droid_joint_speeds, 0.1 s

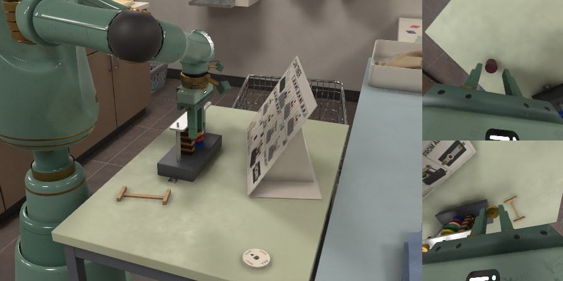R joints 98 57 -112 119 -122 86 -106, 389 -257 177, 0 0 -100, -59 -81 0, 25. L joints 61 34 -78 79 93 -93 -99, 496 213 48, 0 0 -100, 14 -99 0, 46. Torso joints 411. Base. Camera 189 -1278 662, 20 87 -44, 97 -23 0

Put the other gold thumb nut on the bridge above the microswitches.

[0.06, -0.44, 0.17, 0.30, -0.07, 0.22, 0.56, 0.89, 0.00, 0.00, 0.00, 0.00, 0.00, 0.00, 0.00, 0.59, 0.000, 0.000, 0.000, 0.00]
